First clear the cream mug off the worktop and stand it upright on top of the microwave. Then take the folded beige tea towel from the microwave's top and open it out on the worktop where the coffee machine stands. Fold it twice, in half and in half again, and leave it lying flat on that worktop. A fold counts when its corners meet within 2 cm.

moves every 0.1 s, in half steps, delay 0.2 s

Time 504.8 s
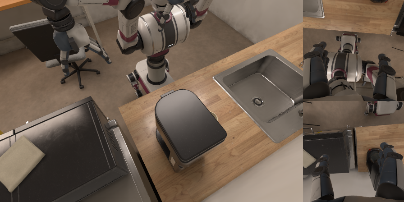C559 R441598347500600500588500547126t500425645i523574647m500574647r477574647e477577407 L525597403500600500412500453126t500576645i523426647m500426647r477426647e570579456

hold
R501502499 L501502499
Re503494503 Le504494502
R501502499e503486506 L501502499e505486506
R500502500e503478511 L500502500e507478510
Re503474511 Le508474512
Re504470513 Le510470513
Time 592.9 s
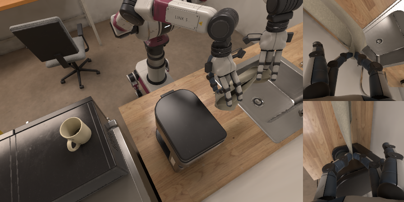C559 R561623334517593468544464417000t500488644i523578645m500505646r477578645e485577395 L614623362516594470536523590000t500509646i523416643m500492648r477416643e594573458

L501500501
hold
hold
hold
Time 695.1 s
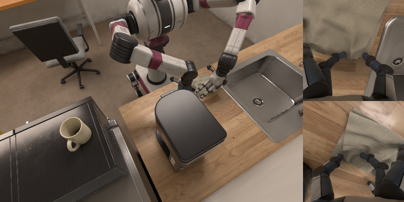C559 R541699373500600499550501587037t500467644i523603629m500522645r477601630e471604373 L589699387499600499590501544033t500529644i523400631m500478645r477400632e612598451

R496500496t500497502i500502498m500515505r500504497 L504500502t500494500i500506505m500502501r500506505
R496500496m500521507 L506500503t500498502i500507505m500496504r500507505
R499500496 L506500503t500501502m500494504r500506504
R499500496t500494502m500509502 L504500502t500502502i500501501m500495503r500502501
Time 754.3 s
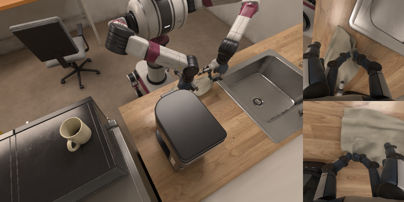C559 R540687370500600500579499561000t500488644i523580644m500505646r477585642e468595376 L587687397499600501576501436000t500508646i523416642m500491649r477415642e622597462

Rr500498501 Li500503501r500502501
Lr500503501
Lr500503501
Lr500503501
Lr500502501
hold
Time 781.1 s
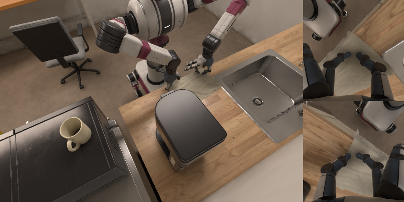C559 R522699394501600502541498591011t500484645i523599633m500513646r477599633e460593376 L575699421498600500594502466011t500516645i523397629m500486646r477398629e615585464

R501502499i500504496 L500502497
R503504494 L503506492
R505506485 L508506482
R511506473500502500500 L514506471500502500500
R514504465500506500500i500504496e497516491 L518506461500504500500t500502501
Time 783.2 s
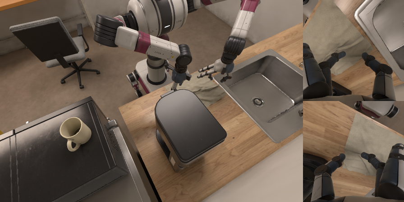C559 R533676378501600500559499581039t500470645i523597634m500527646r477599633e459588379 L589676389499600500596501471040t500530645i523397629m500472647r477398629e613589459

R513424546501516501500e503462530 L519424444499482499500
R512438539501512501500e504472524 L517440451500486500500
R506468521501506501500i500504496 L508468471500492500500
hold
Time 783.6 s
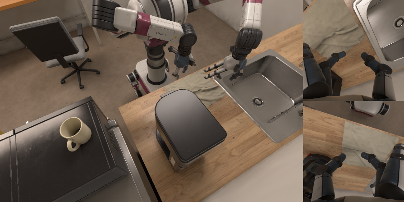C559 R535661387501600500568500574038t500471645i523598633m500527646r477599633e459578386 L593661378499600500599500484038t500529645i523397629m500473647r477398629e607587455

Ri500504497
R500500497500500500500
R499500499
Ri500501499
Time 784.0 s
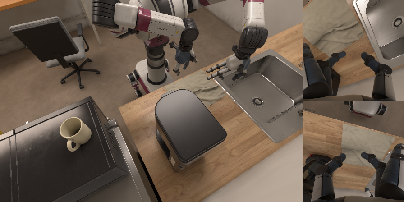C559 R536657389500600500569500572038t500471645i523599632m500527646r477599633e459576388 L594657375499600500599501488038t500529645i523397629m500473647r477398629e605587453

R507510504500502500500 L494510497500494500500t500507500m500493500
R522534520499510499500 L478534488501480499500t500511500m500489500
R535556531496514498500 L464556479501468499500
R537564534496516498500 L460564478499464499500
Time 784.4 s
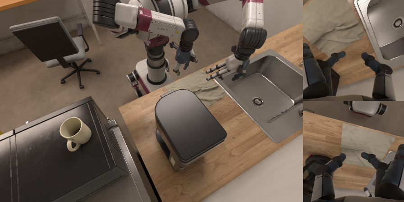C559 R537658390500600500571500571038t500471645i523602629m500527646r477599633e460576388 L592658374500600500600500491043t500531645i523397629m500470647r477398629e605587452

R535562531497516497500e559510507 L462564481499464499500
R532560528497516497500e552512506 L465562483500464500500
R526560522497516497500e552512509 L469560485499464501500
R525560518494518497500e552512511 L473560487499464501500
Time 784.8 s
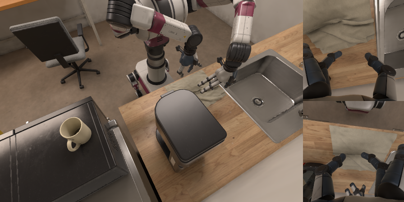C559 R544671397501600497579501562038t500471645i523602629m500527646r477599633e472577389 L584672370501600501598499518059t500539645i523397629m500462647r477398629e599591445

R524560516494516497500e552512514 L478558488500466500500
R518560513497514497500e546516511 L480558491499470499500
R515558507499510499500e542520507 L482556492499476499500
R513556505e540528501 L483556494
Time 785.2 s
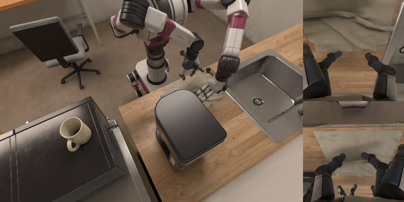C559 R549683400501600494585502553038t500471645i523602629m500527646r477599633e484580392 L579683367500600501592499540059t500539645i523397629m500462647r477398629e594596440

R511552503 L487550495
R506546503 L493546498
R503532500500500497500 L500532497
R500516500 L503518492
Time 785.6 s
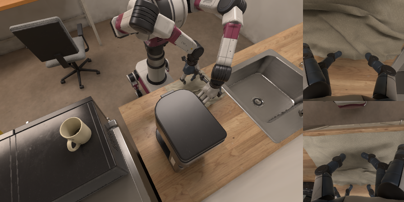C559 R552696402501600493587502549038t500471645i523602629m500527646r477599633e492585392 L576696366501600501587499550059t500539645i523397629m500462647r477398629e591602435

R500506500 L507506485
L511506476
L514506471500502500500
Rm500501501 L512504469
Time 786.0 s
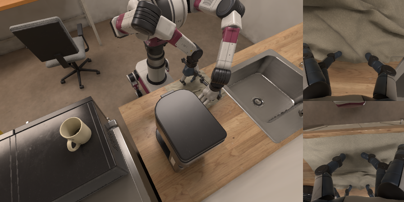C559 R553699402503600493587501548038t500471645i523602629m500526646r477599633e494587393 L577699364501600500587499550059t500539645i523397629m500463646r477398629e591606434

L512504469
L514504468
L512496475t500493500m500506501
Rt500501500 L506472486t500498500m500503500
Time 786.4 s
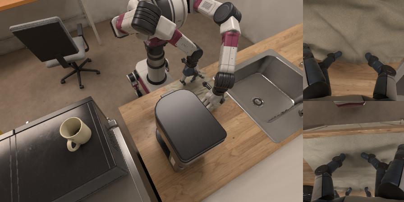C559 R553699402503600493587501548038t500471645i523602629m500526646r477599633e494587393 L579699357500600500587500549059t500539645i523397629m500463646r477398629e589612431

L502446496t500491499i500502502m500513498r500503503
Rm500502502 L500430503t500485497i500505504m500522494r500505504
L500426508501502499500t500499500i500500499m500501500r500499500
L501424513t500497501i500498498m500498502
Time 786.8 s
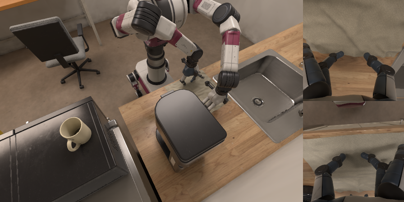C559 R553699402503600493587501548038t500471645i523602629m500526646r477599633e494587393 L580691355501600500587500549046t500534645i523398630m500471646r477399630e587612430

L501434510501500499500
L501464504
Rm500503501
R499506499
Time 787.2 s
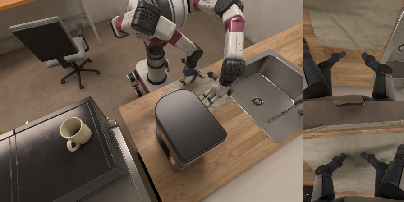C559 R553699402503600493587501548037t500472645i523602629m500526647r477599633e494587392 L580677357502600500588498548039t500530645i523397629m500473646r477397629e588603434

hold
Rm500504502 L500500500
hold
L497512503
L491538514500498500500
L485560522
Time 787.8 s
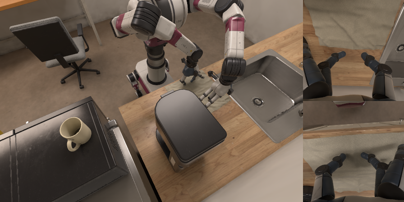C559 R553699402503600493587501549037t500472645i523602629m500526647r477599633e494587392 L580676357502600501588498548039t500529645i523397629m500472647r477397629e588602434

Rt500499500 L484568524500498500500
Rm500504501 L484566521499496501500
L490560515
Rm500505501 L496550507501498501500
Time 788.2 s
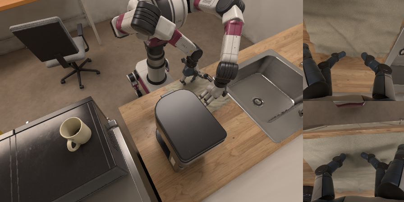C559 R553699402503600493587500549037t500472645i523602629m500526647r477599633e494587392 L577687361502600501587498550039t500529645i523397629m500472647r477397629e590603434

L497538503
Rt500500501 L499526501500500500500
L500512500
hold
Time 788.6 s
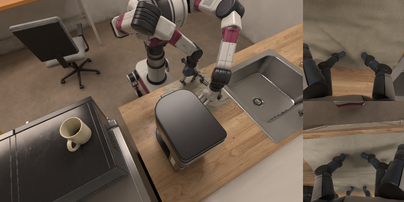C559 R552699402503600493587501549037t500472645i523602629m500527646r477599633e494587392 L576698363501600501586499551039t500529645i523397629m500472647r477397629e590607433

hold
R500506500t500503500m500501501 Lt500497500m500501501
Rt500506500m500496501 Lt500495500m500504501
hold
Rt500506500m500495500 Lt500495500m500504500
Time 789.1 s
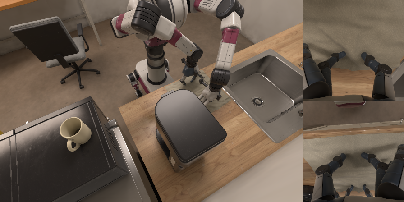C559 R552699402503600493587501548037t500472645i523602629m500527646r477599633e494587392 L576699363501600500586499551038t500529645i523397629m500473646r477397629e591607433

Rt500506500m500494500 Lt500495500m500504500
Rt500506500 Lt500495500m500504500
Rt500505500m500495500 Lt500495500m500504501
Rt500505500m500495500 Lt500495500m500504501
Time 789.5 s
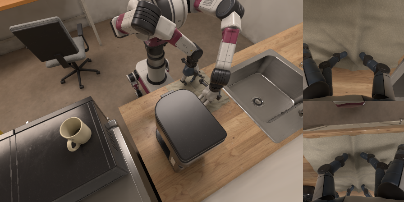C559 R553699402503600493587501548028t500478645i523602629m500524647r477599633e494587392 L576699363501600500586499551029t500524645i523397629m500477646r477397629e591607433

Rt500505500m500495500 Lt500495500m500504500
Rt500505500m500495500 Lt500495500m500504500
Rt500505500m500495500 Lt500495500m500504500
Rt500504500m500495500 Lt500496500
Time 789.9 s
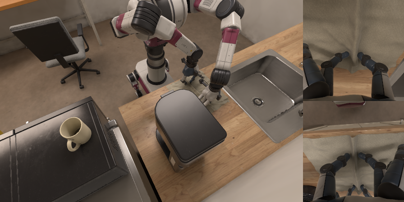C559 R552699402503600493587501548018t500484645i523602629m500519646r477599633e494587393 L576699363501600500586499551019t500518645i523397629m500482646r477397629e591607433

Rt500504500m500496500 Lt500496500m500503500
Rt500504500m500496500 Lt500496501m500503501
Rt500504500m500496500 Lt500496501m500503501
Rt500504501m500496501 Lt500496501m500503501
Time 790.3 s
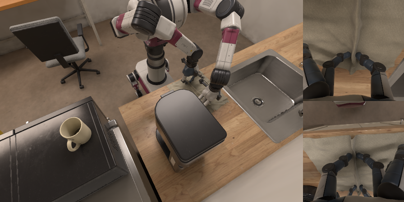C559 R552699402502600493587501548008t500488644i523602629m500514646r477599633e494587393 L576699363501600500586499551011t500514645i523397629m500486646r477397629e591607433

Rm500496501 Lt500495500m500504500
Rt500504500m500496500 Lt500495500m500505500
Rt500505500m500494500 Lt500495500m500505500
Rt500500499 Lt500499500m500505500
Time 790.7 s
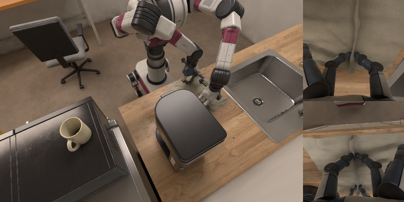C559 R552699402503600493587501548001t500492645i523602629m500510647r477599633e494587393 L576699363501600500586499551003t500510645i523397629m500489647r477397629e590607433

Rt500505498m500492497r500503497 Lt500495498i500501501m500507497r500501501
Rt500511495i500495504m500485493r500501499 Lt500489495i500506505m500515493r500505504
Rt500516493i500494505m500479489r500497502 Lt500485492m500521489r500506505
R499502499i500494505m500478489r500495504 L501502499t500485493i500506505r500506505
R499492499i500494505r500495504 L501494499i500506505r500506505
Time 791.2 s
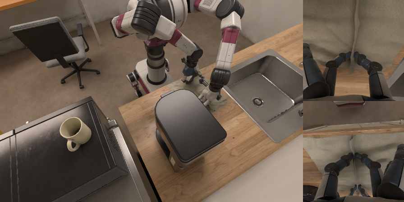C559 R552699402503600493587501548000t500492645i523600631m500509647r477598634e494587393 L576699363501600500586499551000t500508645i523400631m500491647r477400631e591607433

R500480500i500494505r500497502 L501482499i500506505r500506505
R500472500i500493505r500498501 L500470500i500507505r500507505
R499478501i500493504r500498501 L499478501i500507504r500507505e493482504
Ri500496503r500497502 Li500505503r500504503e493494498
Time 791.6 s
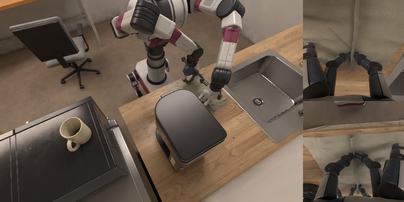C559 R552696402502600493587501549000t500492646i523594637m500509647r477591639e493586393 L576696363501600501586499551000t500508645i523406637m500491647r477406637e591606434

Ri500495503r500495503 Li500506503r500504503
Ri500494503 L500500500i500507504r500502501
Ri500498501 Lr500501500
Ri500498501r500498501 Li500506503r500499499
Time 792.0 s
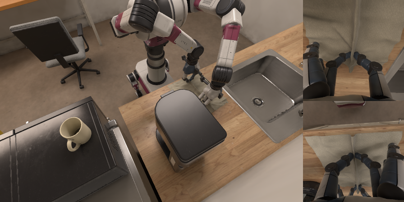C559 R552694402502600493587501549000t500492646i523587641m500509647r477587641e492584393 L576694363501600501586499551000t500508645i523414641m500491647r477412641e590604434

Ri500497501r500498501 Lr500502501
Ri500497502r500498501 Lr500504502
Ri500497501r500498501 Li500502501
Ri500497501r500498501 Lr500503502
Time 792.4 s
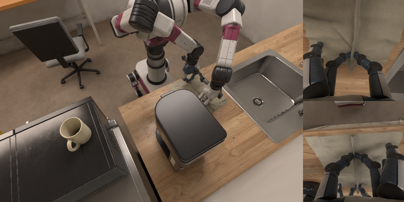C559 R552694402502600493587501549000t500492646i523584643m500509647r477584643e492584393 L576694363501600501586499551000t500508645i523420644m500491647r477413641e590604434

R500498500i500499500r500498501 L500498500r500504502
R500476500i500497501r500498501e486494497 L500474500r500503501
R500448497e473484498 L500446497r500501500
R500434497 L497432494r500501500
R499432499r500499500 L495432494r500503501
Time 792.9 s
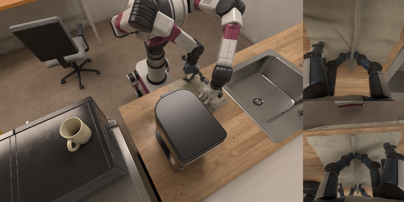C559 R552693402502600493587501549000t500492646i523580644m500509647r477582644e491583393 L576693363501600501586499551000t500508645i523422645m500491647r477418644e590603435

R499434496 L495434494
R497434491r500499500 L493434493500502500500
R493434490501502501500r500497501 L489436488500504500500
R490436490e466482502 L486436485500506500500
